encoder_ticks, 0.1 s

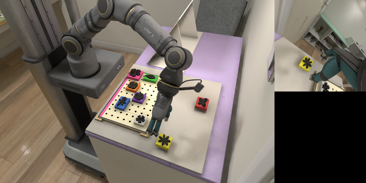R joints -8 45 -37 70 -13 67 87, 529 -228 87, -1 0 -100, -21 -98 0, 53, tips 12 6 104, 17 72 105, 3 72 105. Torso joints 493. Camera 645 -577 608, -34 62 -70, 91 41 -7
1959,2562,1632,2849,1904,2811,3044,53,12,6,104,17,72,105,3,72,105,493

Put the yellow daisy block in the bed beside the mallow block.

1993,2568,1656,2857,1892,2703,2953,53,12,6,104,17,71,105,3,72,105,493
